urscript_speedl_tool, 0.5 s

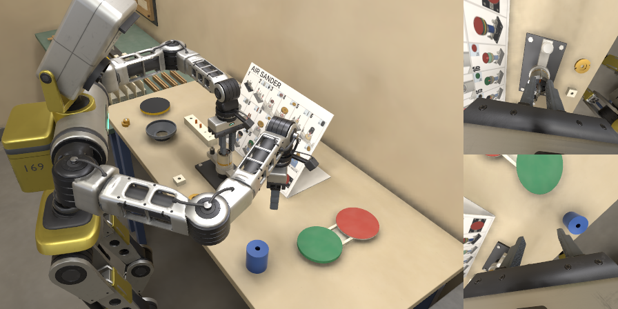R 119 772 811, 0 100 0, -13 0 -99, 64. L -10 799 1053, 0 100 0, -84 0 -55, 21. Base. Camera 934, 0 62 79, 100 0 0

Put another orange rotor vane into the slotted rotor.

speedl(in_tool([0.000, 0.000, 0.000, 0.00, 0.00, 0.00]), a=5) # right
rq_move(106) # right
speedl(in_tool([-0.035, -0.007, -0.063, 0.00, 0.00, -0.48]), a=5) # left
rq_move(204) # left
set_base([0.000, 0.000, 0.000])
